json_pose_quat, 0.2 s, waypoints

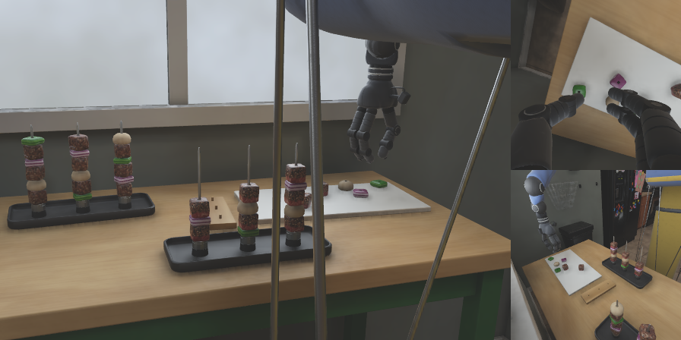R 849 -443 111, -1 1 -100, -22 98 1, 40, tips 0 -32 177, 15 30 178, -15 31 178. Camera -246 346 414, 89 -38 -26, -39 -92 2
{"arm": {"position": [0.849, -0.443, 0.111], "rotation": [0.005, 0.108, -0.994, -0.004], "gripper": 0.040, "thumb": [0.000, -0.032, 0.177], "index": [0.015, 0.030, 0.178], "middle": [-0.015, 0.031, 0.178]}}

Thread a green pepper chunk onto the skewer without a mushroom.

{"arm": {"position": [0.867, -0.473, 0.095], "rotation": [0.000, 0.124, -0.992, 0.000], "middle": [-0.015, 0.030, 0.178]}}
